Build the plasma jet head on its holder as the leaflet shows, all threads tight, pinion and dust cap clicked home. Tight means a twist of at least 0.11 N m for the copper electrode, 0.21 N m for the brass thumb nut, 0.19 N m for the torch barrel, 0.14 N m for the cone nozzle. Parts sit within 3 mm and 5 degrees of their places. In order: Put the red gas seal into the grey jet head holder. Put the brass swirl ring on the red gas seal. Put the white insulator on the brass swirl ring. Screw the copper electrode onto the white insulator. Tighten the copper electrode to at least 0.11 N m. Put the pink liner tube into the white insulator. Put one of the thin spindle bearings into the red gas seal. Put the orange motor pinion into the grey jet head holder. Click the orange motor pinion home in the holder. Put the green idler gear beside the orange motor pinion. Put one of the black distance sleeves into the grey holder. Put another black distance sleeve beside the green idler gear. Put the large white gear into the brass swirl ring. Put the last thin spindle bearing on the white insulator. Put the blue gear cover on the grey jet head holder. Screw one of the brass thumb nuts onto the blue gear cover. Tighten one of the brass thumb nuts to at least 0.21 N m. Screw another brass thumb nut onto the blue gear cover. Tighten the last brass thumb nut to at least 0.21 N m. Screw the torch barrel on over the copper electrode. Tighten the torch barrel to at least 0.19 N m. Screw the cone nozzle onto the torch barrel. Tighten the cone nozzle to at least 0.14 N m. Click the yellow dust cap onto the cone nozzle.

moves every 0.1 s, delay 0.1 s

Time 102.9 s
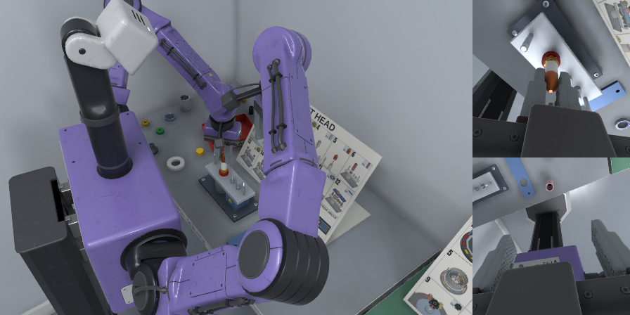C544 R519642404500600500540500408094e514611324 L492717476500600500592500462017e430623517

L500500500500567500500
L500500500500570500500e497526516
L500500500500571500500
L500500500500572500500e498523512
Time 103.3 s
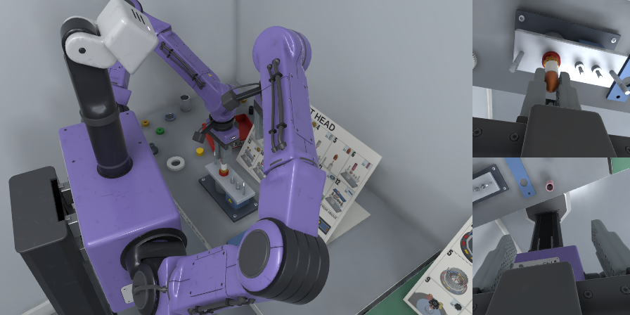C544 R519642404500600500540500408094e514611324 L492717476500600500542500409017e429631522

L500500500500572500500
L500500500500571500500e499521509
L500499499500571500500
L500499499500571500500
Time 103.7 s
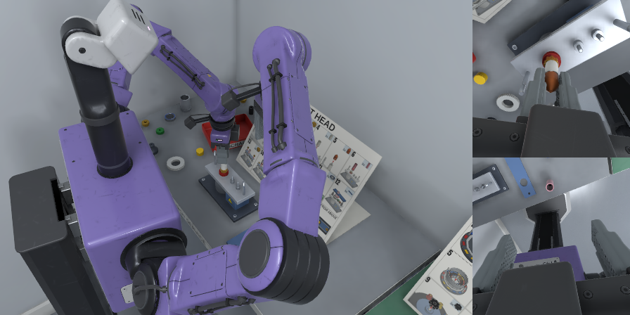C544 R519642404500600500540500408094e514611324 L492717476500600500466500406017e428638526

L500499499500572500500e500517506
L500499499500572500500
L500499499500572500500
L500499499500572500500e499515505
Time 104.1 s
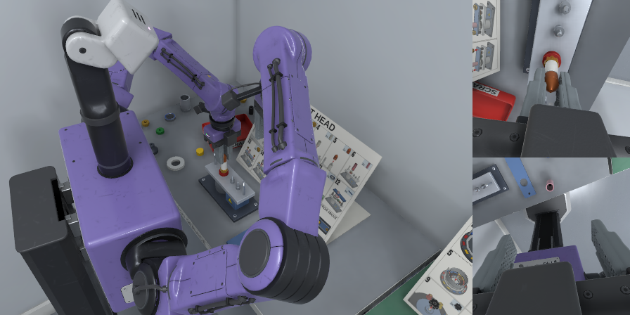C544 R519642404500600500540500408094e514611324 L492717476500600500410500457017e428642527

L500499499500572500500
L500499499500572500500
L499499499500571500500
L499499499500571500500e500513503
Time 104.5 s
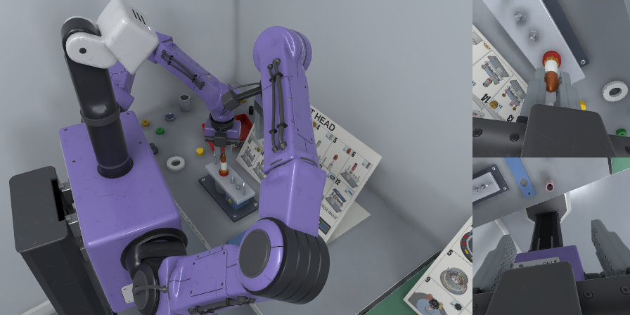C544 R519642404500600500540500408094e514611324 L492717476500600500406500534017e428646529

L499499499500571500500
L499499499500572500500
L499499499500572500500
L499499499500572500500e501512502
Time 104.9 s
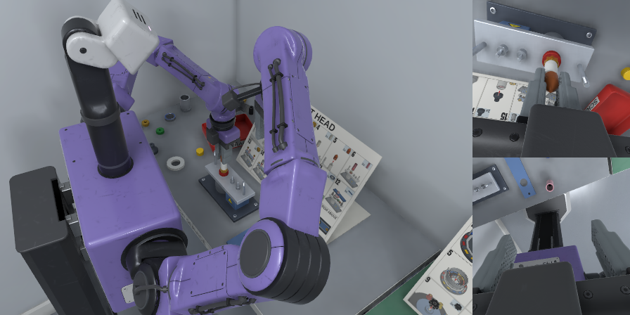C544 R519642404500600500540500408094e514611324 L492717476500600500457500590017e428650529

L499499499500572500500
L499499499500572500500
L499499500500568500500
L499499500500550500500
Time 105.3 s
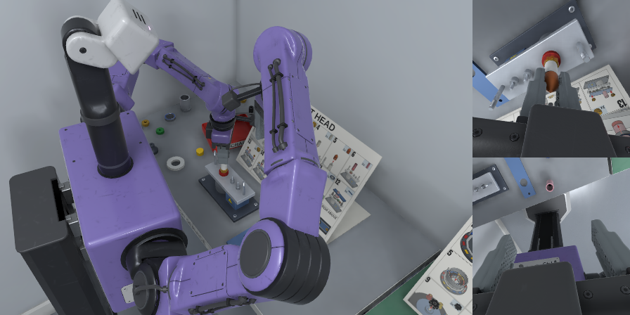C544 R519642404500600500540500408094e514611324 L492717476500600500532500595017e428653530

L499499500500529500500
hold
hold
hold
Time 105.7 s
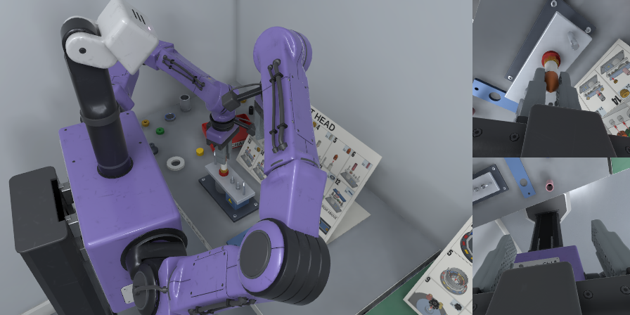C544 R519642404500600500540500408094e514611324 L492717476500600500555500583017e428654530

hold
L499499500500500500511
hold
hold
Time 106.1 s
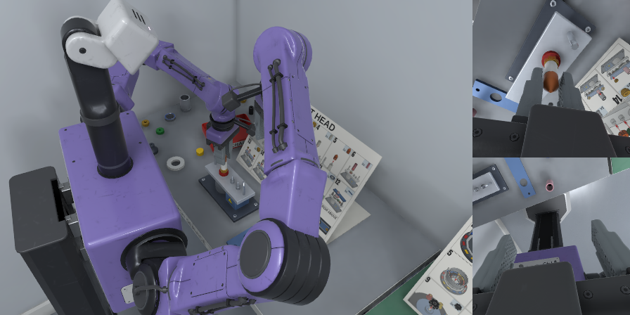C544 R519642404500600500540500408094e514611324 L492717476500600500556500583028e428654530

hold
L500500500500496500500
L500500500500478500500
L500500500500457500500e500496499
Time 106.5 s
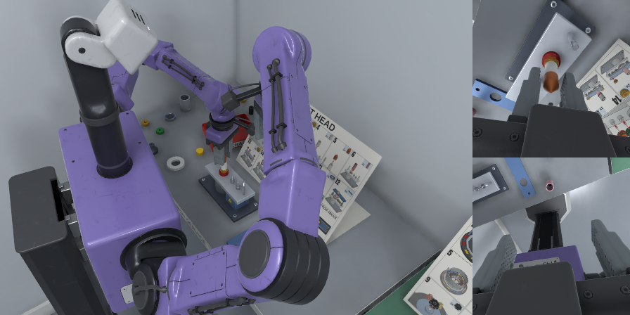C544 R519642404500600500540500408094e514611324 L492716476500600500550500586028e428654530

L499500500500441500500
L500500500500433500500
L500500500500430500500e501492498
L500499500500428500500
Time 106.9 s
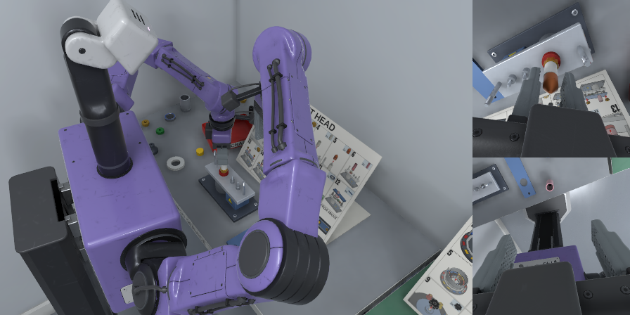C544 R519642404500600500540500408094e514611324 L492717476500600500486500599028e428651530

L500500500500428500500
L500500500500428500500
L500500500500428500500e501490497
L500499500500428501500
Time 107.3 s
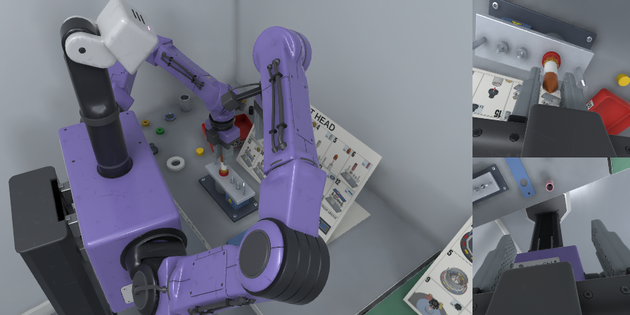C544 R519642404500600500540500408094e514611324 L492717476500600500420501560028e428648529

L500499500500428501500
L500500500500429501500e501488497
L500500500500429500500
L500500500501429500500
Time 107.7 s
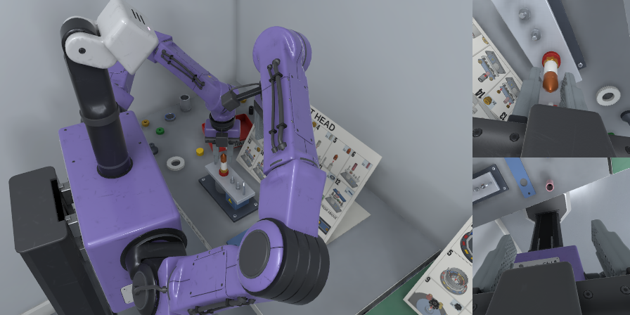C544 R519642404500600500540500408094e514611324 L492716476500600500403500476028e428644528

L500499499501428500500e501487496
L500499499500428500500
L500500500500428500500
L500500500500428500500e501484494
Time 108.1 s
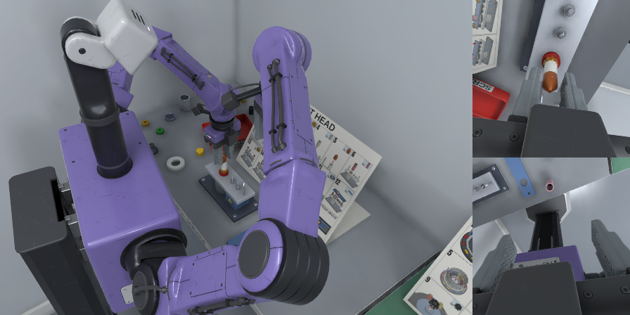C544 R519642404500600500540500408094e514611324 L492716476500600500440500420028e428640526

L500500500500428500500
L500500500500428500500
L500500500500429500500e501481491
L500499500500429500500
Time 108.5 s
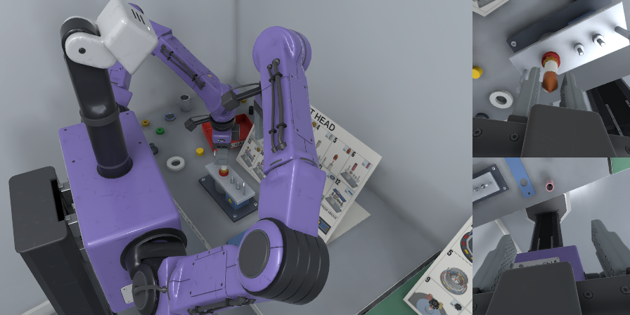C544 R519642404500600500540500408094e514611324 L492717476500600500514500401028e429634524

L500499500500429500500e501480489
L500499500500428500500
L500500500500428500500e502477486
L500500500500432500500
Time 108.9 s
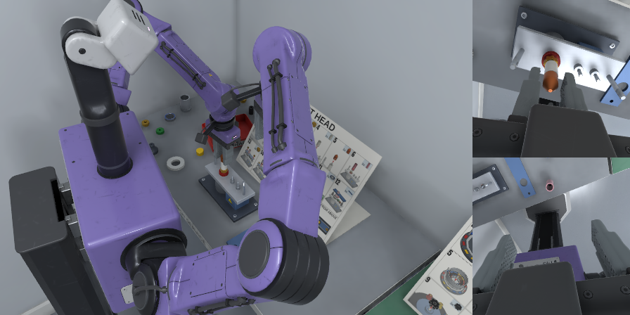C544 R519642404500600500540500408094e514611324 L492716476500600500579500439028e430627520

L500500500500450500500
L500499500500471500500
hold
hold
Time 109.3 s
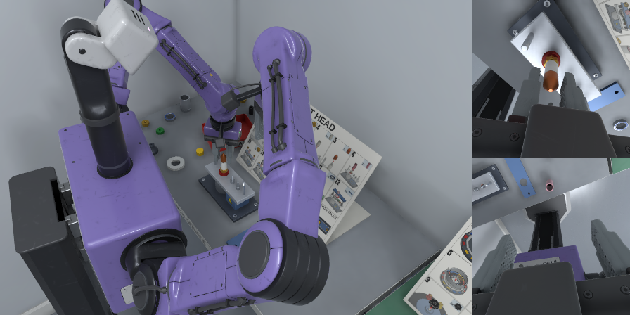C544 R519642404500600500540500408094e514611324 L492716476500600500598500479028e430622516

hold
hold
L500500500500500500472
hold
hold
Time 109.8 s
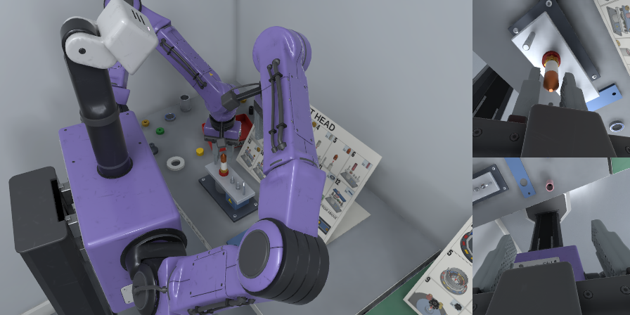C544 R519642404500600500540500408094e514611324 L492716476500600500598500479017e430622516

hold
L500500500500504500500
L500500500500522500500e498511509
L500500500500542500500
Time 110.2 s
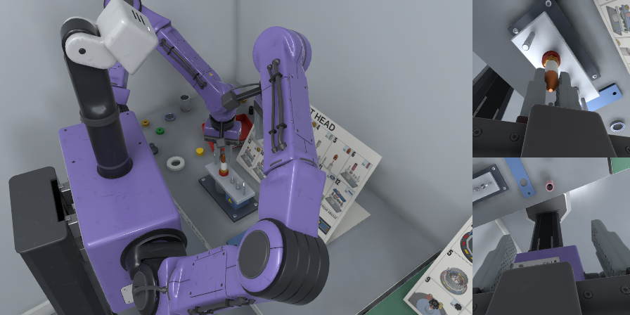C544 R519642404500600500540500408094e514611324 L492716476500600500596500474017e430622517

L500500500500558500500e497524517
L500500500500566500500
L500500500500569500500
L500500500500570500500e497524514
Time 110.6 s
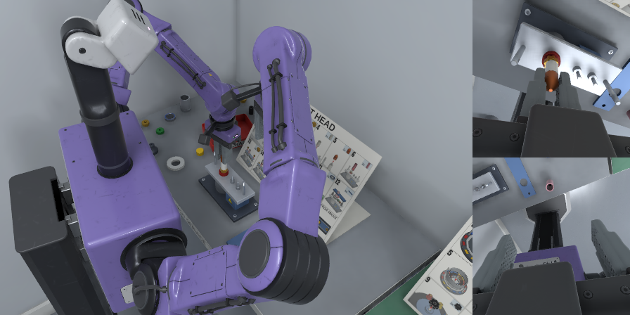C544 R519642404500600500540500408094e514611324 L492716476500600500552500414017e429629521

L500500500500570500500
L500500500500570500500
L500500500500570500500e498520509
L500500499500570500500
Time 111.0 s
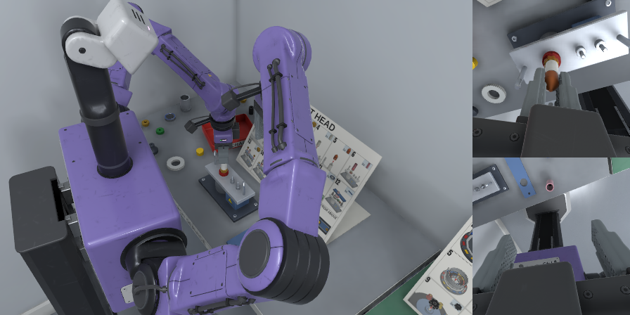C544 R519642404500600500540500408094e514611324 L492716476500600500478500402017e429636525

L500500499500570500500
L500500499500571500500e499517507
L500500499500571500500
L500500499500570500500
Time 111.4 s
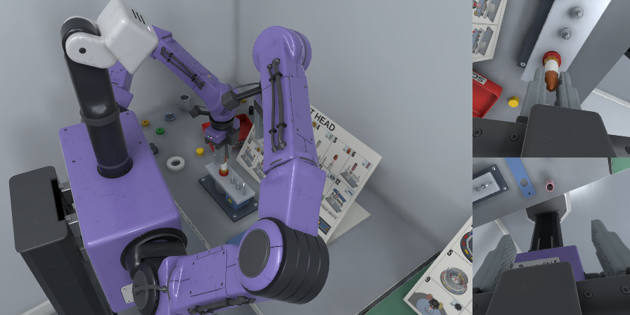C544 R519642404500600500540500408094e514611324 L492716476500600500416500445017e428641527

L500500499500570500500e500515504
L500500499500570501500
L500500499500571501500
L499500499500571501500
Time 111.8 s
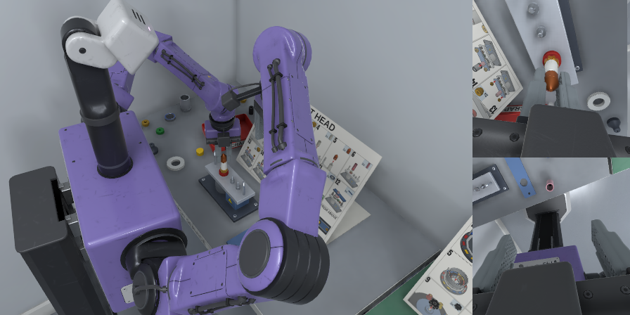C544 R519642404500600500540500408094e514611324 L492716476500600500400500509017e428646528

L499500499500571501500e500514504
L499500499500570501500
L499500499500570501500
L499500499500570500500
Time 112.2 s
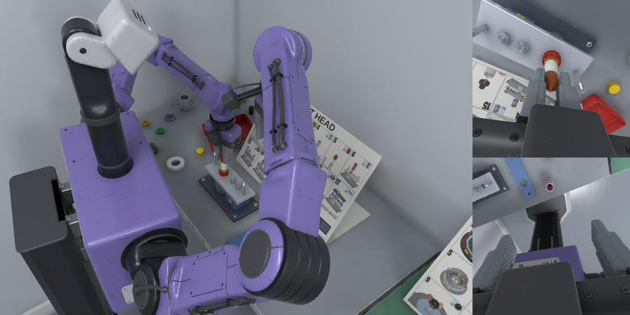C544 R519642404500600500540500408094e514611324 L492716476500600500435500576017e428649529

L499500499500571500500
L499500499500571501500
L499500499500571500500e500511502
L500500500500568500500
